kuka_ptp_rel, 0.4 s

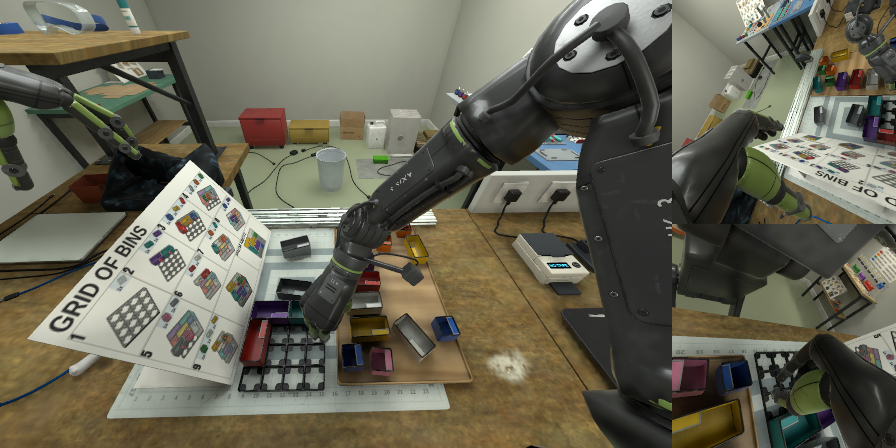R joints 129 2 -146 113 15 40 52, 277 3 86, -3 5 -100, -77 63 5, 1, tips 15 35 125, 16 59 126, 7 43 74, -10 40 66, -21 39 59. L joints 95 67 -43 96 108 -105 -7, 397 337 386, 0 0 -100, -69 72 0, 96, tips 15 12 123, 21 -106 124, 4 -106 125, -13 -107 122, -28 -104 102. Torso joints 468. Base. Camera 105 -1 541, 72 -3 -69, -4 -100 0

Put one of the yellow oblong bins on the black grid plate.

R: PTP_REL {A1 -4.49, A2 6.34, A3 4.20, A4 -1.72, A5 -26.89, A6 13.97, A7 -1.02}
R: GRIP(0.0)
L: PTP_REL {A1 0.06, A2 -0.03, A3 0.01, A4 -0.03, A5 0.00, A6 -0.05, A7 0.02}
